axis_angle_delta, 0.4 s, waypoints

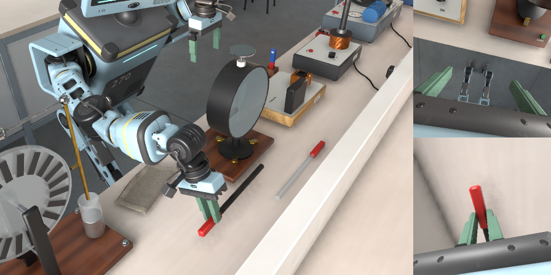R 756 -377 56, 34 1 -94, -94 -2 -34, 18. L 430 36 241, 0 0 -100, 0 -100 0, 110. Camera 1143 -936 820, -47 64 -61, 81 59 1

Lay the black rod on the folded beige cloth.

right position: 0.0 0.0 0.6; rotation: 0.29 0.74 -0.61 0.4; gripper: 1.0
left position: 0.0 0.0 0.0
